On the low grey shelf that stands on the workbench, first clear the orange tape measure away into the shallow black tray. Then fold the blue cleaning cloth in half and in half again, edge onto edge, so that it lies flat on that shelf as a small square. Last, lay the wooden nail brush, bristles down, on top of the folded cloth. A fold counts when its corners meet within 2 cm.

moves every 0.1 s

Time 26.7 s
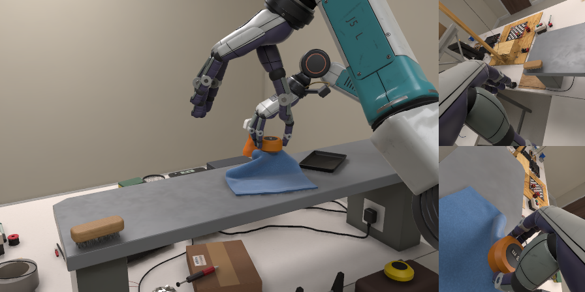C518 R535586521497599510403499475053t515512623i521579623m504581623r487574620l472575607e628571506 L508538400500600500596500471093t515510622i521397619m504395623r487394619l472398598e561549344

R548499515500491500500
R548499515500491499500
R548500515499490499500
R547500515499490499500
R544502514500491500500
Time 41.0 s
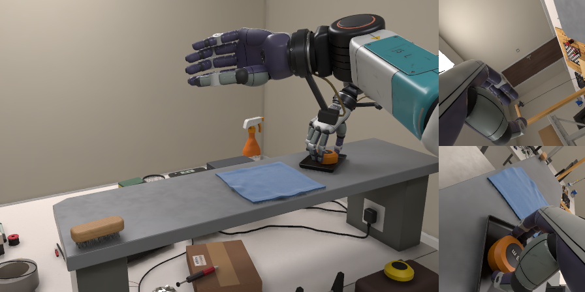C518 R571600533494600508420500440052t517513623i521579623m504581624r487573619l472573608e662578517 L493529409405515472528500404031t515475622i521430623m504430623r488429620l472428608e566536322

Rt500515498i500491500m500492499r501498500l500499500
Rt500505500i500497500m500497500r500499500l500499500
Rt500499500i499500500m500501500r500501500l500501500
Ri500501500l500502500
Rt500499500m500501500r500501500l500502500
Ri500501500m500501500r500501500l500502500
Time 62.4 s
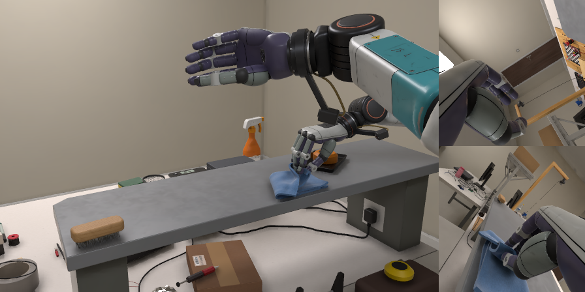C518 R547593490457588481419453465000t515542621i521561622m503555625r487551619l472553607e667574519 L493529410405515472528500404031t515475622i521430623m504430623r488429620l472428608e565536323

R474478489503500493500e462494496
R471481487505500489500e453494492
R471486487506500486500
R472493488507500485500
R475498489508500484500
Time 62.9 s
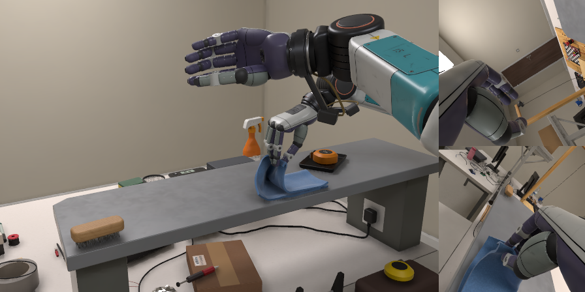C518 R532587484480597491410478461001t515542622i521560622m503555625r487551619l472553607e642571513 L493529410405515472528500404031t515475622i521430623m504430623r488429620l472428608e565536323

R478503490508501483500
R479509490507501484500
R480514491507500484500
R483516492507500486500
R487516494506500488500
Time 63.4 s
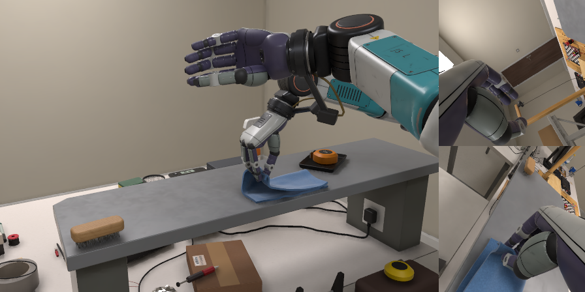C518 R523594480510599503408510461001t515542622i521560622m503555625r487551619l472553607e619564500 L493529409405515472528500404031t515475622i521430623m504430623r488429620l472428608e566536323

R491518495505500491500
R493518497504500493500
R496512498
hold
R501500500
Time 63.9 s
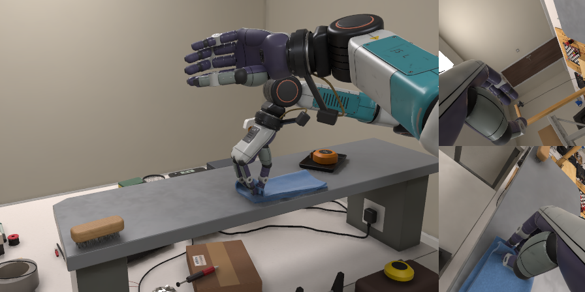C518 R520600479518598508410520462001t515542622i521560622m503555625r487551619l472553607e612564493 L493529410405515472528500404031t515475622i521430623m504430623r488429620l472428608e566536323

hold
hold
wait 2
R500498499
R498496499t501506497i500499500m501497498r500504501l500504501
R497496498t500491500i500508501m501511500r500511501l499512501
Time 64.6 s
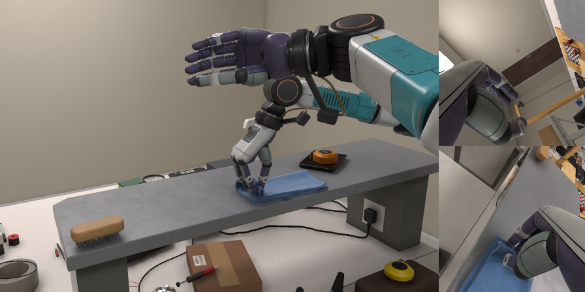C518 R520599479518598508410520462001t515542622i521561622m503555625r487552619l472554607e611563493 L493529410405515472528500404031t515475622i521430623m504430623r488429620l472428608e566536323

R497497498t500478501i500516501m501518500r499527502l499523500
R498498499t499474500i500517500m501521499r500522500l500520500
R498498499t499481500m500511498r501512499
R498498499t500491499m500508498r501506498l501508499
R498498499
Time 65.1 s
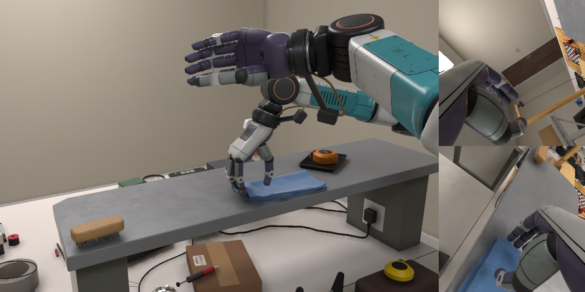C518 R518598478518598508410520462046t515516622i521579623m504576623r487577620l472578607e610562491 L493529410405515472528500404031t515475622i521430623m504430623r488429620l472428608e566536323

R498497499m500503500r500503500
R497497498
R497497498
R498497499
R498497499
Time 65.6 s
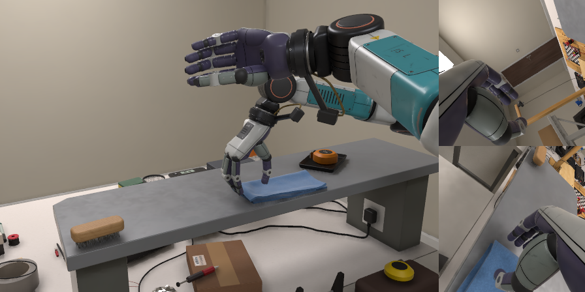C518 R517597477518598508410520462048t515516621i521579623m504579623r487580620l472581607e608561489 L493529409405515472528500404031t515475622i521430623m504430623r488429620l472428608e566536323

R498497499
R498497498
R498496498
R497496499
R498497499
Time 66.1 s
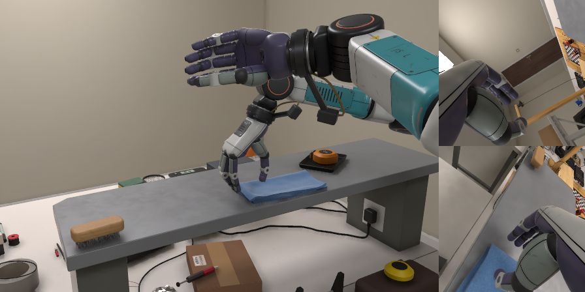C518 R515596476518598508410520462048t515516621i521579623m504579623r487580620l472581607e607560487 L493529410405515472528500404031t515475622i521430623m504430623r488429620l472428608e566536323

R499498499
hold
hold
hold
R504507503499500503500
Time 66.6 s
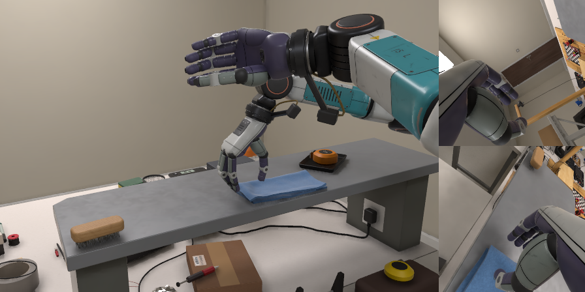C518 R515595476517598508410519462048t515516621i521579623m504579623r487580620l472581607e606560487 L493529409405515472528500404031t515475622i521430623m504430623r488429620l472428608e566536323

R508515506498500505500
R508517506498500503500
R504514502
R500508499e504501502
R500503499
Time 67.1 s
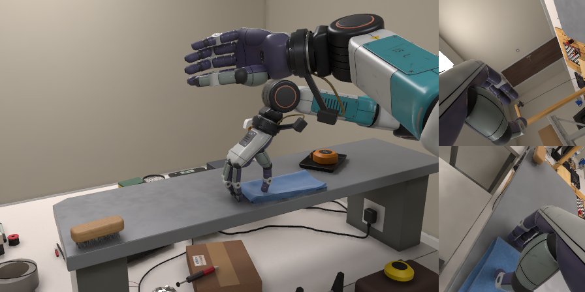C518 R517602478513599506409514461048t515516621i521579623m504578623r487580620l472581607e611565492 L493529409405515472528500404031t515475622i521430623m504430623r488429620l472428608e566536323

R501501500500500500500
hold
hold
R502501500500500499500i500498500m500499500r500498500l500498500
R503501501501500498500t500503500i500495500m500496500r500495500l501495501
R504502501501500497500r500495500l500496501
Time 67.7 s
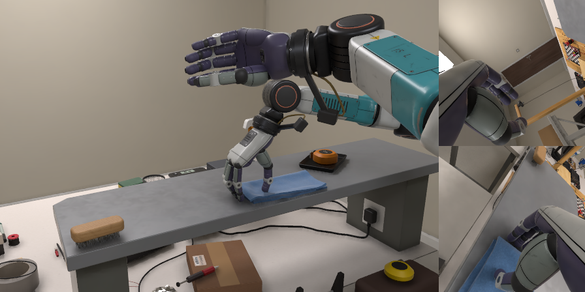C518 R517602478514599506409515461046t515516621i521577623m504577622r487578620l472579607e612565493 L493529410405515472528500404031t515475622i521430623m504430623r488429620l472428608e565536323

R504502501501500497500i500495500m500496500r500495500
R504501501501500497500t500502500i500496500m500496500r500494500l500496501
R504501502501500496500t500502500i500496500r500494500l500495500
R503502502501500496500t500503500i500497500m500497500r500494500l500495500
R503502501502500496500t500504500i500496500m500496500r500494500l500495500
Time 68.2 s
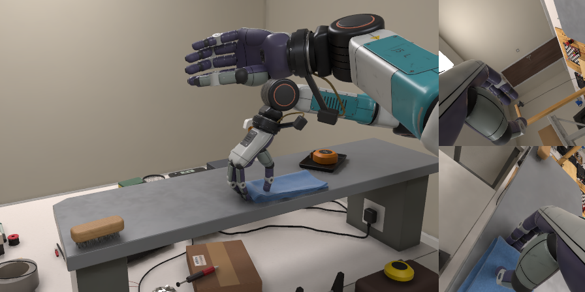C518 R519602479518598507410520462036t516520621i521571623m504571622r487569620l472572608e611564492 L493529409405515472528500404031t515475622i521430623m504430623r488429620l472428608e565536323

R504502502503500495500t499504500r500494500l500493500
R504502502503500494500t499504500i500496500m500497500r500494500l500493500
R504503501503500492500t500504500i500496500m500497500r500494500l500494500
R503503501503500492500t500504500i500496500m500497500r500494500l501496500
R503503502t500504500i500497500m500497500r500494500l501496500
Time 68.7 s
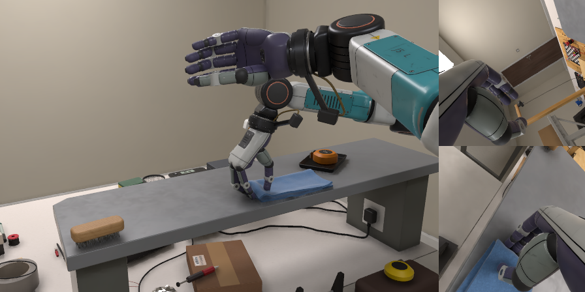C518 R521602479529595512412531463025t515526622i521565623m504566622r487560620l472563608e607561488 L493529409405515472528500404031t515475622i521430623m504430623r488429620l472428608e565536323

R504504502501500498500t500504501i500497500m500497501r500494500l500496500
R505504503t500504501i500497500m500497501r500494500l500496500
Rt500505500i500497500m500497501r500494500l500496500
Rt500506500i500497500m500496501r500494500l500495499
R502503501t500507499i500496499m500496500l500495499
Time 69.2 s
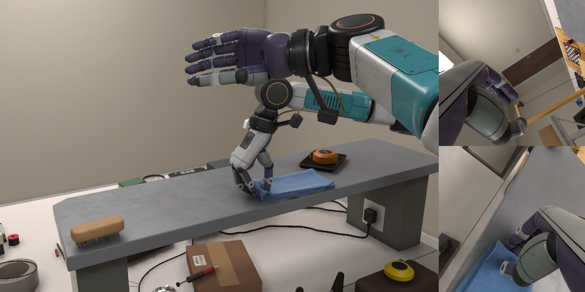C518 R522602480530595512413532463013t515532622i521559622m504559622r487550620l472557607e607561488 L493529409405515472528500404031t515475622i521430623m504430623r488429620l472428608e565536323

Rt500506500i501496499m500496501
R502500501t500506499m500496500l500499500
R503488501499500502500t500506500i500502501m500497501l500501500
R505477502498500506500t500507499m500495500
R507474503496500509500t500507499i500501500m500495500l500499500
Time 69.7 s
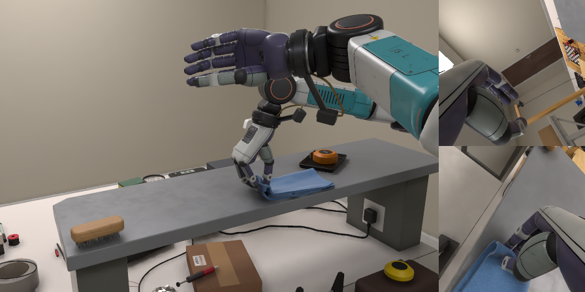C518 R523598480526596511412528463004t515537623i521559622m504554624r487548620l472554607e610560491 L493529409405516472528500404031t515475622i521430623m504430623r488429620l472428608e565536323

R509479504495500512500t500508499i500496499m500493499l500501500
R508485503494500513500t500506499i500497499
R507490503494500513500t500503498i500501500m500496498l500497499
R506493503495500511500t500503498l500495499
R505495502496500508500
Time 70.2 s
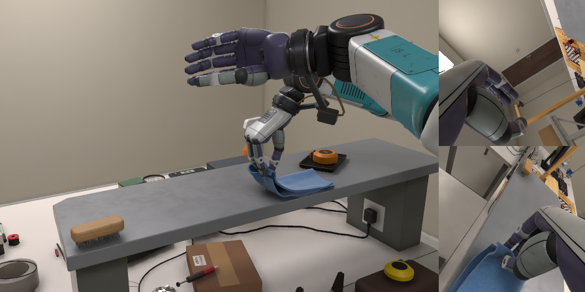C518 R526591482504600502408504461003t515537623i521559622m504553624r487548620l472552606e622564503 L493529410405515472528500404031t515475622i521430623m504430623r488429620l472428608e565536323

R503497500i500501501
hold
hold
Rt500503499i500498500
R502499501i500495499
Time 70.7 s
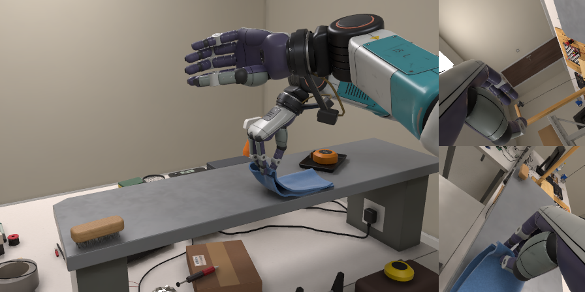C518 R526590482500600500408500461004t515538623i521560622m504553624r487548620l472550606e624565504 L493529410405515472528500404031t515475622i521430623m504430623r488429620l472428608e565536323

R510494504500502501500
R518490507499505503500i500495499
R522490509497505509500i500495499e533503520
R522493509495503514500i500495499e542507522
R523497509494502516500i500495499
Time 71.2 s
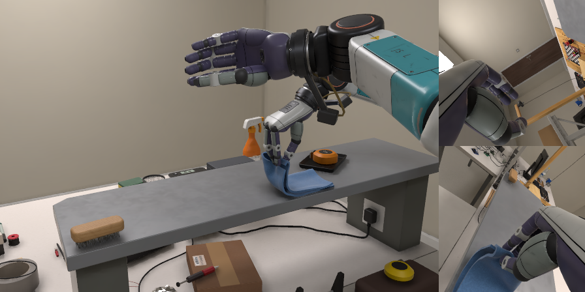C518 R534586485488599496407487467002t515537623i522555621m504552624r487548620l472550606e638567512 L493529410405515472528500404031t515475622i521430623m504430623r488429620l472428608e565536323

R524500509493502517500i500495498
R528504511493502517500i499494498
R531509512494502515500
R531514512496501512500i499498499
R528518511497501509500i500497499
